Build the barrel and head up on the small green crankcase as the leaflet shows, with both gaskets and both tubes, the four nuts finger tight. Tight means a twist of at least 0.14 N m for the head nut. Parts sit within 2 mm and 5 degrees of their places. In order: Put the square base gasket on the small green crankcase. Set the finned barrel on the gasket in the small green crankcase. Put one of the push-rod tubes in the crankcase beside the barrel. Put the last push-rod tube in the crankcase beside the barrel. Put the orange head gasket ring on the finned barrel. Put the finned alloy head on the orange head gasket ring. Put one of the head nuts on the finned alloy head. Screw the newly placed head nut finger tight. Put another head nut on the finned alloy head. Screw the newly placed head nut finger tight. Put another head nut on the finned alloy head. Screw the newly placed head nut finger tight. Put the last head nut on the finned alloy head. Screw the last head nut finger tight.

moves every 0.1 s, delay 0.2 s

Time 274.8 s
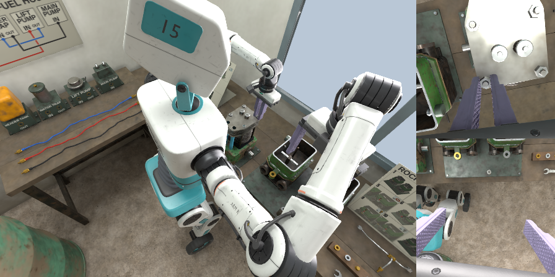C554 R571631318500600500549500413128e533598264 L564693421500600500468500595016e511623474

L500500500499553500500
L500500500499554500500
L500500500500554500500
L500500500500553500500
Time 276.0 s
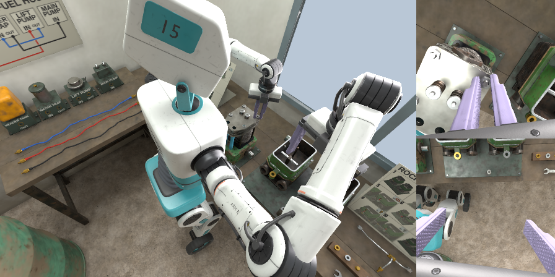C554 R571631318500600500549500413128e533598264 L564693421500600500591500459016e513633475

L500500500500554500500
L500500500500554500500
L500500500500553500500
L500500500500549500515
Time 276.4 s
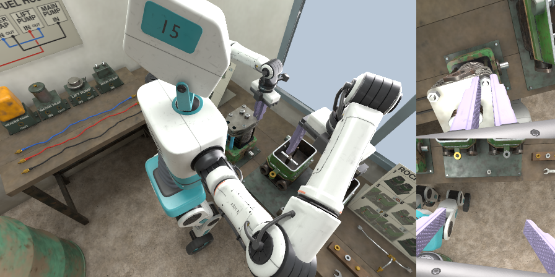C554 R571631318500600500549500413128e533598264 L564693421500600500524500403016e513636475

L500500500500531500509
L500500500500511500500
hold
hold
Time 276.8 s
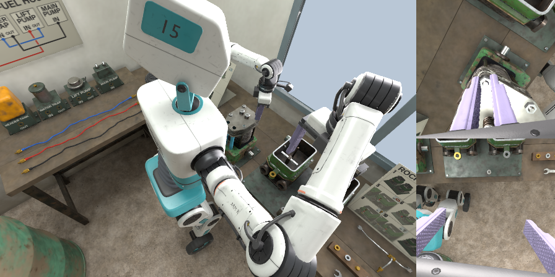C554 R571631318500600500549500413128e533598264 L564693421500600500477500403016e514637475

hold
hold
hold
hold
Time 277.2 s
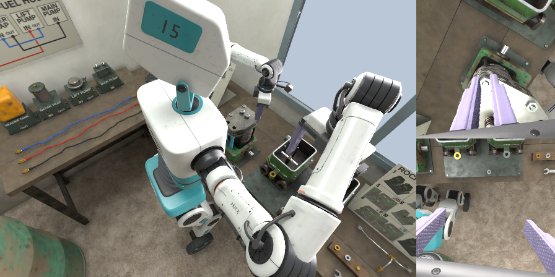C554 R571631318500600500549500413128e533598264 L564693421500600500477500403025e514637475

hold
L500500500500477500500e499494500
L500500500500454500500
L500500500500445500500
L500500500500445500500
